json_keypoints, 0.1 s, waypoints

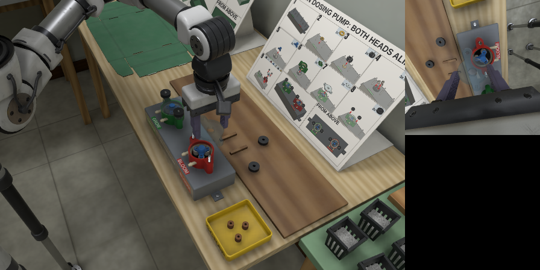R 621 -151 138, 1 0 -100, -100 0 -1, 58. Base. Camera 350 -630 706, 32 60 -73, 89 -46 0
{"arm": {"points": [619.9, -151.2, 257.7, 659.9, -151.2, 137.9, 581.5, -151.2, 137.4]}, "base": [0.0, 0.0, 0.000]}

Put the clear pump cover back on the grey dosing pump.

{"arm": {"points": [603.7, -156.4, 253.8, 640.9, -156.5, 133.7, 565.7, -156.4, 134.0]}, "base": [-0.1, 0.0, 0.000]}
